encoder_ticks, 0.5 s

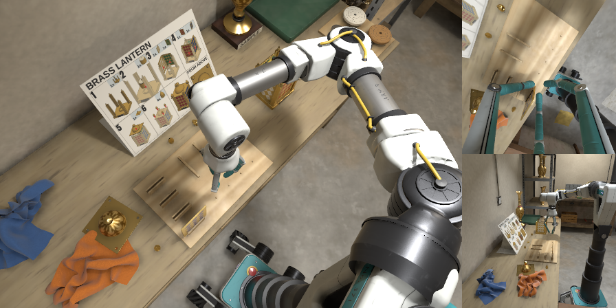R joints 68 49 -75 121 -102 97 76, 369 -132 982, -2 0 -100, -99 11 2, 24, tips 0 -18 199, 16 9 199, -16 9 200. Torso joints 450. Base. Camera 243 101 1808, 16 -34 -93, -80 -60 9
2826,2602,1198,3424,885,3149,2916,24,0,-18,199,16,9,199,-16,9,200,450,0,0,2048

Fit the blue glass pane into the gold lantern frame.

2827,2386,1153,3356,840,3164,3059,23,0,-18,199,16,9,199,-15,9,199,449,0,0,2048
